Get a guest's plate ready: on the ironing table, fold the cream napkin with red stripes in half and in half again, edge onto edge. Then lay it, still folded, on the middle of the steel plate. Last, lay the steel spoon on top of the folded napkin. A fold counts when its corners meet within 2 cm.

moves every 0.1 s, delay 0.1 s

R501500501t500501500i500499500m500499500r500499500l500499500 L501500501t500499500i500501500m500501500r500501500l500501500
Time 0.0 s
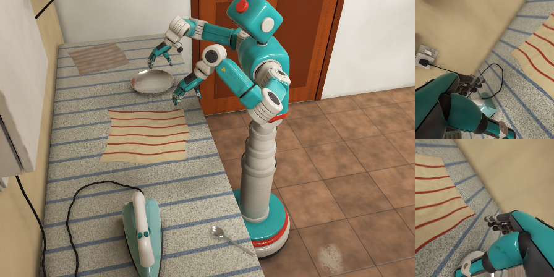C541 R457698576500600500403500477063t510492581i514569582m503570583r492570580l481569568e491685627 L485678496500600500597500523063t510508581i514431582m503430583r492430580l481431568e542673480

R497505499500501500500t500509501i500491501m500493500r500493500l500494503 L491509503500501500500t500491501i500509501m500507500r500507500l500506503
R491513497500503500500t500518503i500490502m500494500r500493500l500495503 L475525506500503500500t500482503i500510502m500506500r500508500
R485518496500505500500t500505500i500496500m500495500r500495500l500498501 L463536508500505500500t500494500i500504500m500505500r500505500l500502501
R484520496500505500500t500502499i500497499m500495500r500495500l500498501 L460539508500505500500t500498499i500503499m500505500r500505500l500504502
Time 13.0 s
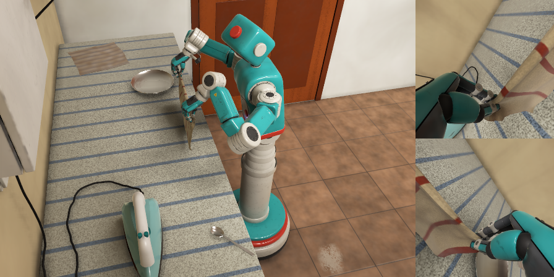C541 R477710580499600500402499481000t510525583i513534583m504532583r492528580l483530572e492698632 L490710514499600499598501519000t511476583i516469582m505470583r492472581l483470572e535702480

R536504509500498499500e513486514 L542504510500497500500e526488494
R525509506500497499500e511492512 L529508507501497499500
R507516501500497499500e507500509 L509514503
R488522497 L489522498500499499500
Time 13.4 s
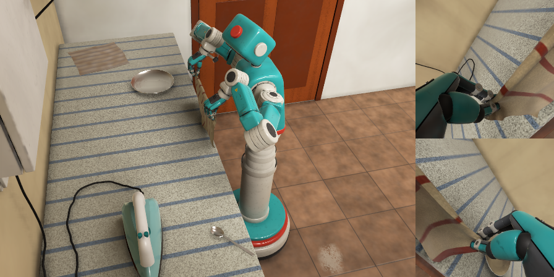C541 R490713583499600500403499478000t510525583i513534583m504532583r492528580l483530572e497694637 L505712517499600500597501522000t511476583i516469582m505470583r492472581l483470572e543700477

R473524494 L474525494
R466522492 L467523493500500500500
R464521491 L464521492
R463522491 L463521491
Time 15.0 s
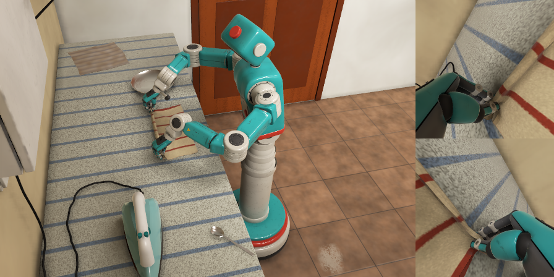C541 R443747572500600500403500477000t510526582i513536583m503535583r491533581l480536574e487714624 L458747506500600500597500523000t510476582i515467583m503467583r490466582l480464574e524717485

Rt500480500i500517499m500518499r501518499l501516499 L501499501t500518500i499478499m500480499r500483499
Rt500489500m500508500r502509498l500510498 Li499489498r502491498l500491498
Ri500503500m500503500l501505498 Lt500504499i499497499l500495499
Lr501498499l500496499
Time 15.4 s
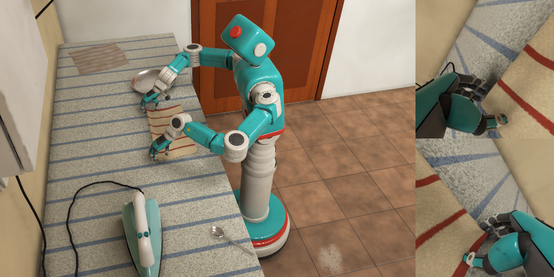C541 R443747572500600500403500477039t510506582i514555582m503555583r492555581l481554573e487714624 L458747507500600500597500523039t510493582i514444582m503444583r491445581l482447574e524717486

hold
Rl500503499 Li500501500l500499499
R501497501 L501497500
R501492501 L501492500
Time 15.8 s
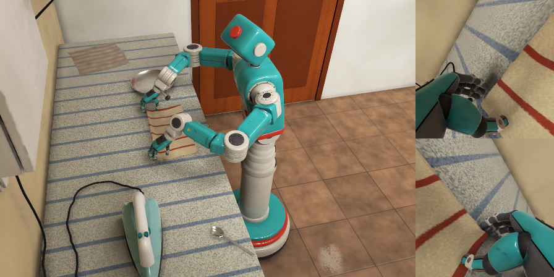C541 R443747572500600500403500477040t510506582i514556583m503556583r492556580l483555573e487714624 L458747507500600500597500523040t510494582i514444583m503444582r492444580l482446573e524717486

R501485500 L501485501l499497499
R501477500l499503499 L502477501
R501478500 L502478501
R502488501
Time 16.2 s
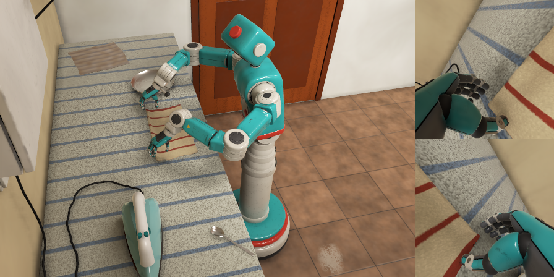C541 R443740572500600500403500477040t510506582i514556583m503556583r492556580l482555573e487710623 L458740506500600500597500523040t510494582i514445582m503444582r492444580l482446573e523714486

L501496501
hold
hold
R501499500
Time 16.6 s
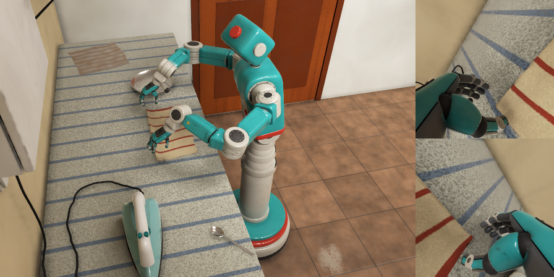C541 R443738572500600500403500477040t510506582i514556583m503556583r492556580l482555573e487710624 L458738507500600500597500523040t510494582i514445582m503444582r492444580l482446573e523714486

hold
R502498496500493500500 L503498505500507500500
R504495489500481500500 L506495515500519500500
R506493483500472500500e498498494 L509493523500528500500
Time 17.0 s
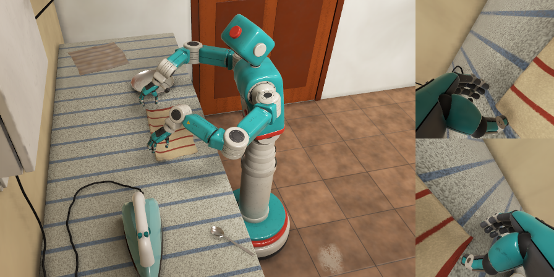C541 R443738571500600500405500470040t510506582i514556583m503556583r492556580l482555573e487710623 L459738508500600500599500516040t510494582i514445582m503444582r492444580l482446573e524714485

R506493480499468500500e497496492 L511493526500531500500
R506495479499467500500 L511495527500531500500e498498501
R506496478500468500500 L510496527500531500500
R506497478500468501500 L511497527500532500500
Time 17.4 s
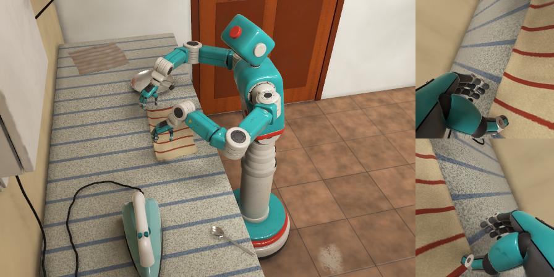C541 R445736562500600500427500431040t510506582i514556583m503556583r492556580l482555573e486709619 L463736519500600499596500473040t510494582i514445582m503444582r492444580l482446573e524713485

R507498478499468501500 L511498528501532500500
R507499477499467500500 L512499530501532500500
R508501474500467500500 L513500533500532500500
R509502472500467500500 L514502536500532500500
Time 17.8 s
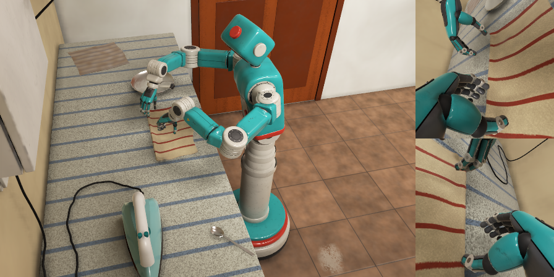C541 R447735552500600499466500406040t510506582i514556583m503556583r492556580l482555573e484710609 L467735530500600500574500433040t510494582i514445582m503444582r492444580l482446573e520714488

R509504472500468501500 L514504537500532500500
R507507476500469501500 L512508531500531500500
R505511484500471500500 L509511522500528500500
R505515492500479500500 L506515512500521500500
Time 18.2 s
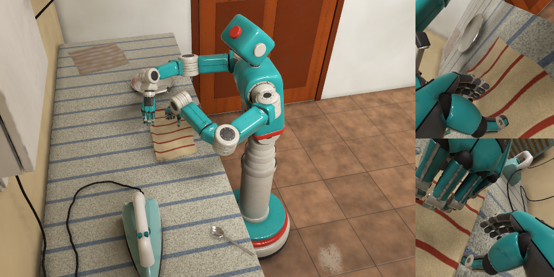C541 R449738541500600500510500401040t510506582i514556583m503556583r492556580l482555573e485710591 L472738544500600500537500407040t510494582i514445582m503444582r492444580l482446573e515717494

R505518498500490501500 L503518506
R504516502500497501500 L502515502500503500500
L501508501
hold
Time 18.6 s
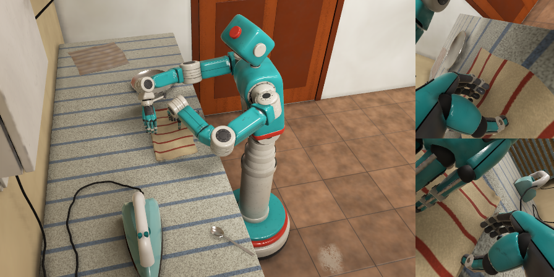C541 R450744539500600500525500403040t510506582i514556583m503556583r492556580l482555573e486712587 L473744546500600500524500403040t510494582i514445582m503444582r492444580l482446573e514720495

hold
hold
hold
R504504503 L501504501
R505509503 L501508501
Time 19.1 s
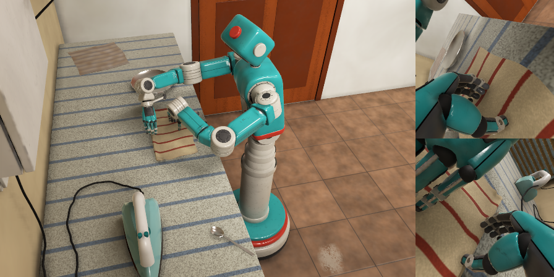C541 R450745539500600500524500403040t510506582i514556583m503556583r492556580l482555573e486712587 L473745546500600500524500403040t510494582i514445582m503444582r492444580l482446573e515721495

R506511503 L501511501
R505510503500501500500 L501510501
R504506503 L501506501
hold
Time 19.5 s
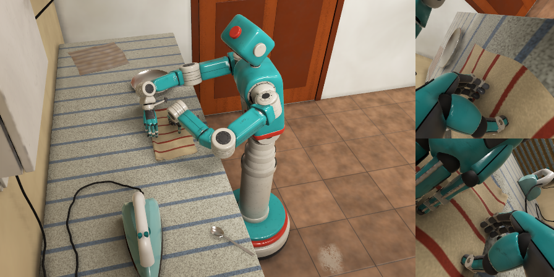C541 R450748540500600500524500403040t509506582i514556583m503556582r492556580l482555573e486715589 L473749546500600500524500403040t510494582i514445582m503444582r492444580l482446573e515723495

hold
Lm500500501
hold
Rt501505500i500495500m500495500r500495500l500499499 Lt500494500i500505500m500505500r500505500l500500499
Rl500499499 Lm500505500l500500499
Ri500495500r500495500l499500499 Li500505500r500505500l500500499
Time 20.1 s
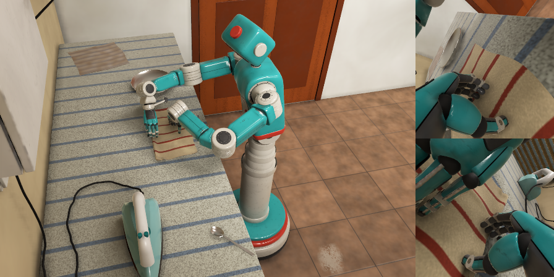C541 R450748540500600500523500403038t509506582i514554583m502554582r492553580l483554573e486715589 L472749546500600500524500403037t510493582i514446582m503446582r492446580l482446573e515723495

Rt501505500i500495500m500496500r500495500l499501499 Lt500495500i500505500m500505500r500505500l499498499
Ri500495500m500496500r500495500l499502498 Lt500495500i500505500r500505500l499498498
Rt501505500i500495500m500496500r500495500l500504499 Lm500504500r500505500l499496499
Rt501505500i500495500m500496500r500495500l500506498 Lt500496500i500504500m500504500r500505500l500494498
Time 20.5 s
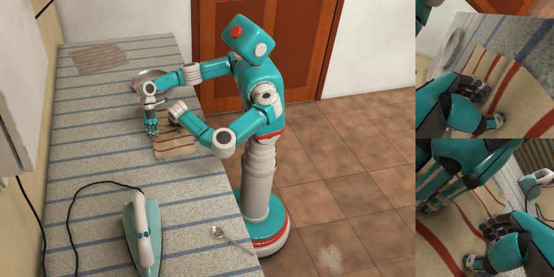C541 R450748540500600500523500403032t509508582i514550583m502549582r492547580l482553573e486715589 L472749546500600500524500403028t510489582i514452582m503451582r492452580l482447573e515723495

Rt501505500i500495500m500496500r500495500 Lt500496500i500504500m500504500r500505500
Rt501505500i500495500m500496500r500495500 Lt500496500i500504500m500504500r500505500
Rt501505500i500495500m500496500r500495500 Lt500501500i500504500m500504500r500505500l500499500
Rt501506500i500495500m500496500r500495500 Li500504500m500504500r500505500
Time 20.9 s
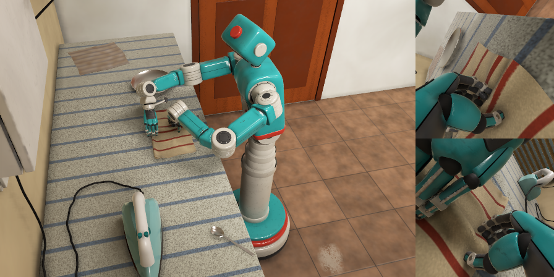C541 R450748540500600500523500403025t509510582i514546583m502545582r492541580l482559572e486715589 L472748546500600500524500403021t510486582i514456582m503455582r492458580l482441572e515723495

Ri500495500m500496500r500495500 Li500504500m500504500r500505500
R503503502t501506500i500495500m500496500r500495500 Li500504500m500504500r500505500
Rt501506500i500495500m500496500r500495500 Li500504500m500504500r500505500
Rt501506500i500495500m500496501r500495500 Li500504500m500504500r500505500
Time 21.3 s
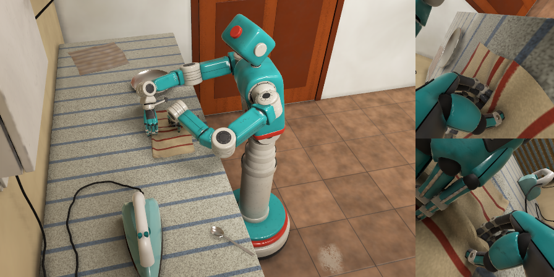C541 R451748540500600500523500403017t509514582i514541583m502540582r492535580l482559572e485715589 L472749546500600500524500403018t510488582i514460583m503460582r492464580l482441572e515723495

Rt501506500i500494500m500496501r500495500 Li500504500m500505500r500505500
Rt501507500i500494500m500495500r500495500 Li500504500r500505500
Rt501507500i500494499m500495500 Li500504500m500505500
Rt500507500i500494498m500495500 Li500504500m500505500
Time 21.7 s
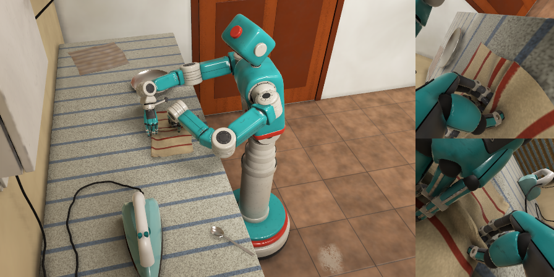C541 R451748540500600500523500403006t510519583i514535583m502534583r492530581l482559572e485715589 L472749546500600500524500403013t510487582i514465583m503465582r492470581l482441572e515723495

Rt500508499i500494498m500495500 Li500504499
Rt501507498i500498499m500499499l500498500 Li500504499m500505500
Rt501513496i500495498m500498498 Lt501495500i500501500m501500500
Rt502519493i499492496m501496497l500498501 Lt501489498i500502499m500500499l500501500
